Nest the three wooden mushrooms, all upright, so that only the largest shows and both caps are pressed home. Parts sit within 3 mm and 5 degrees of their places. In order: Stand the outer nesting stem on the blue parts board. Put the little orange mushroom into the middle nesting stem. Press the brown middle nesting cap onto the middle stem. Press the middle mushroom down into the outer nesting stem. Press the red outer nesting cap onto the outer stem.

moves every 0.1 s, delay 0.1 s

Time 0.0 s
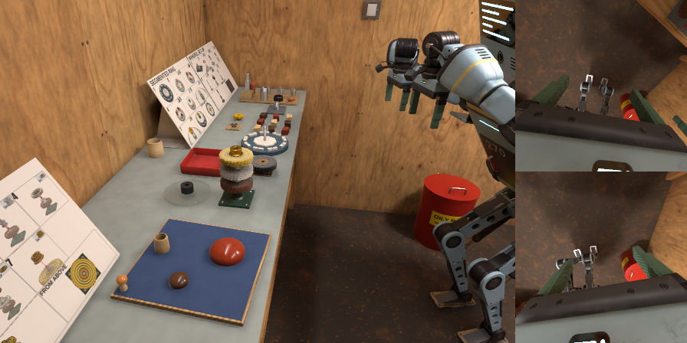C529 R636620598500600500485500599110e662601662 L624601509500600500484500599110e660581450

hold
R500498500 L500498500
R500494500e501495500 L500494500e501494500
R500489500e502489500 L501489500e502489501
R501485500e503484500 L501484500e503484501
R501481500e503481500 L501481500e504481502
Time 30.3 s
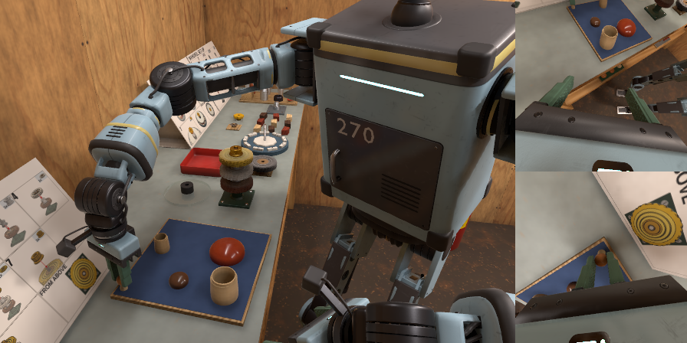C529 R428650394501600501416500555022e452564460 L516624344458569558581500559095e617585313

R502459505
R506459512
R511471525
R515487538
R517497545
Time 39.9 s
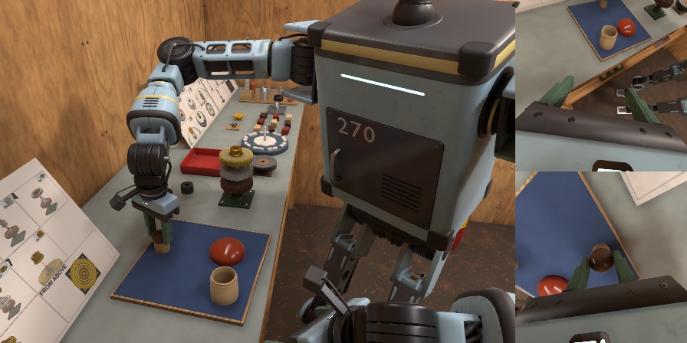C529 R442647426500600501416500555043e450556493 L516624344458569558581500559095e617585313

R499458498
R503453496
R515463486500500500500e499483495
R527479475
R534492468
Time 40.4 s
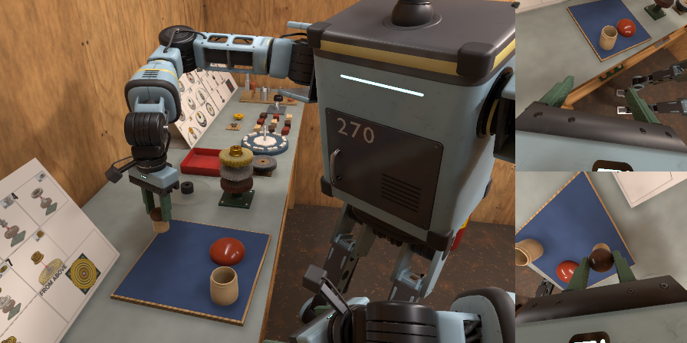C529 R446628422500600500416500555043e450549497 L516624345458569558581500559095e617585313

R535497466
R536501467
R537501466e500498460
R537501465e503497457
R535501465
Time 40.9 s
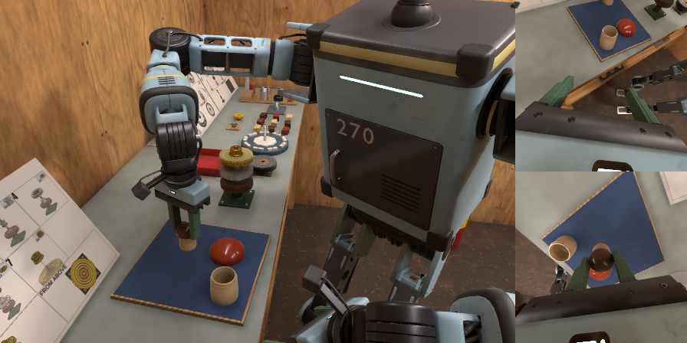C529 R465627404500600500416500555043e449547478 L516623344458569558581500559095e617585313

R534503467
R531504472
R523502479
R516501486
R509500493
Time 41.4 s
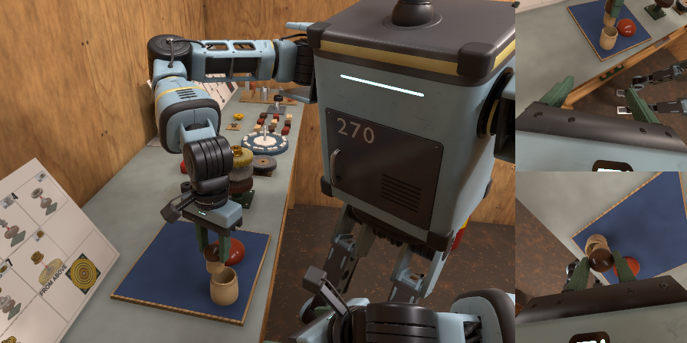C529 R481628389500600500416500555043e452548458 L516623344458569558581500559095e617585313

R504500498
hold
hold
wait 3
R502509502
R504518504
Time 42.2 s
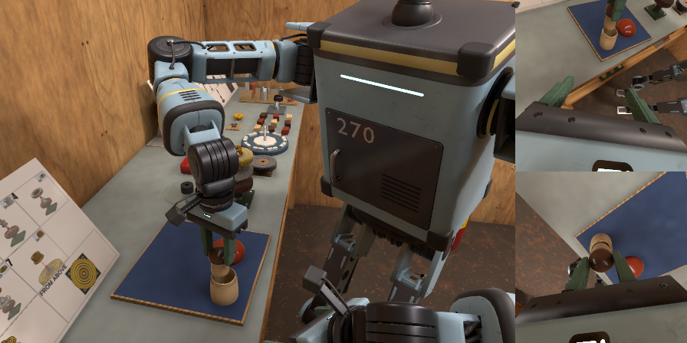C529 R482628388500600500416500555043e453548456 L516623344458569558581500559095e617585313

R505523504e501509496
R503521501
R501519500
R500516500
R500511500
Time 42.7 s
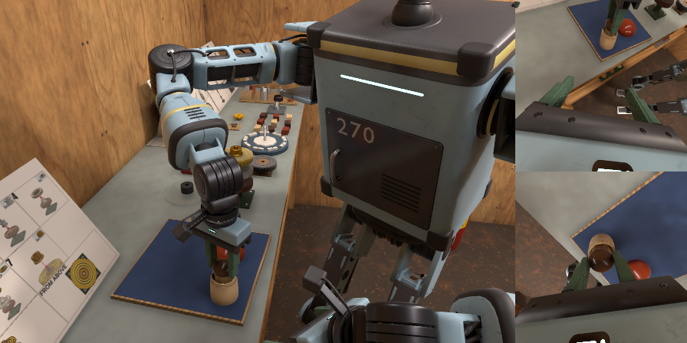C529 R484638389500600500416500555043e454553454 L516623344458569558581500559095e617585313

R500505500
R500502500
hold
hold
hold
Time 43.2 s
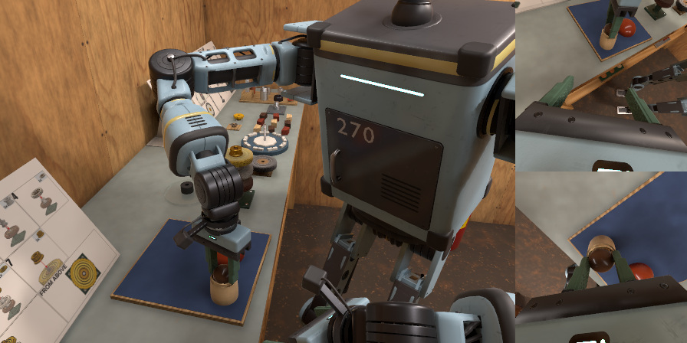C529 R484642390500600500416500555043e454555453 L516623344458569558581500559095e617585313

R500500500500500500515
R500500500500500500513
hold
hold
R500492502500500500540
R500479504500500500540
